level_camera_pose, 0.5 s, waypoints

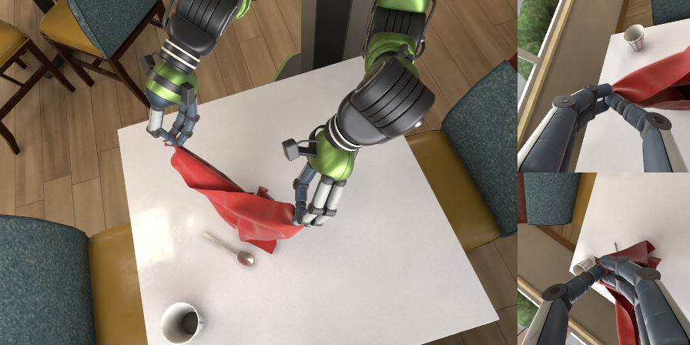R -216 566 317, -24 91 -34, 62 42 67, 0, tips 0 -7 145, 12 4 146, -12 4 146. L 15 568 156, -37 63 -68, -39 56 73, 0, tips 0 10 143, 12 2 145, -12 1 145. Camera 879, -9 92 39, 99 10 0
R446641329476591466562542567000t500500500i500500500m500500500 L504642289463563432461556573000t500500500i500500500m500500500

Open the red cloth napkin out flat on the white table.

R437628323469584457553554566000t500528482i500476486m500476486 L500629279454549426524587542000t500474484i500522486m500520488
